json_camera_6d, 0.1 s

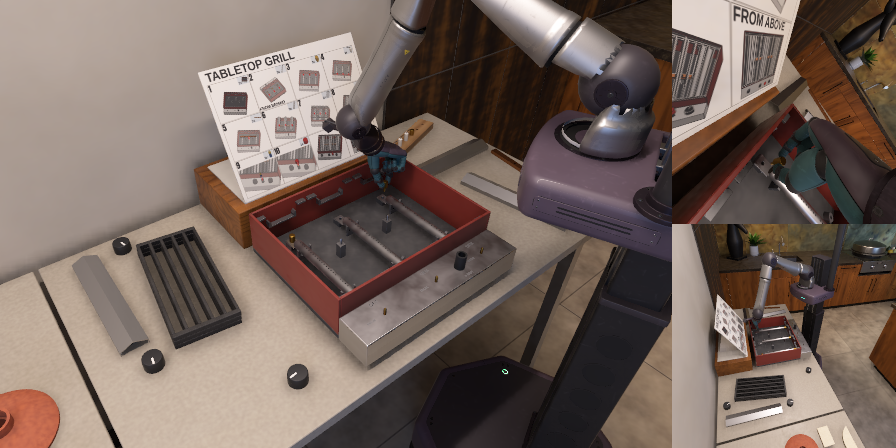R 122 -107 1298, 11 83 55, 65 -48 59, 3, tips 16 35 123, 16 60 124, 7 44 64, -10 42 58, -22 41 52. Base. Camera 833, 1 -77 -64
{"arm": {"position": [0.122, -0.107, 1.298], "rotation": [-0.756, -0.291, 0.587, 0.645, -0.484, 0.591], "gripper": 0.003, "thumb": [0.016, 0.035, 0.123], "index": [0.016, 0.060, 0.124], "middle": [0.007, 0.044, 0.064], "ring": [-0.010, 0.042, 0.058], "little": [-0.022, 0.041, 0.052]}, "base": [0.000, 0.000, 0.000]}

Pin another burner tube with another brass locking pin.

{"arm": {"position": [0.122, -0.106, 1.300], "rotation": [-0.756, -0.291, 0.587, 0.646, -0.483, 0.592], "gripper": 0.000, "thumb": [0.016, 0.038, 0.122], "index": [0.017, 0.057, 0.123], "middle": [0.007, 0.045, 0.064], "ring": [-0.010, 0.042, 0.058], "little": [-0.021, 0.041, 0.052]}, "base": [0.000, 0.000, 0.000]}
